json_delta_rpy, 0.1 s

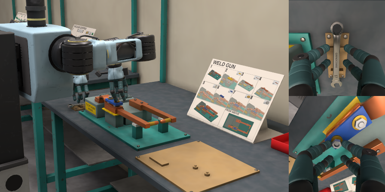R 442 66 133, 11 -13 -99, 76 65 0, 17, tips 19 -17 131, 19 17 132, -19 16 131, -19 -16 131. L 449 426 40, 0 0 -100, 11 99 0, 27, tips 19 22 131, 19 -22 131, -19 -22 131, -19 22 131. Base. Camera -527 -1288 611, 61 75 -27, 78 -63 1

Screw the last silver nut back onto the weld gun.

{"right": {"position": {"x": -3.3, "y": -2.1, "z": -0.2}, "rotation": {"roll": -0.1, "pitch": 0.0, "yaw": -12.4}, "grip": 0.00, "thumb": {"thumb_x": 0.0, "thumb_y": 2.6, "thumb_z": -1.0}, "index": {"index_x": 0.0, "index_y": -4.2, "index_z": -2.1}, "middle": {"middle_x": 0.0, "middle_y": -4.1, "middle_z": -1.6}, "ring": {"ring_x": 0.0, "ring_y": 4.4, "ring_z": -1.6}}, "left": {"grip": 0.25}}
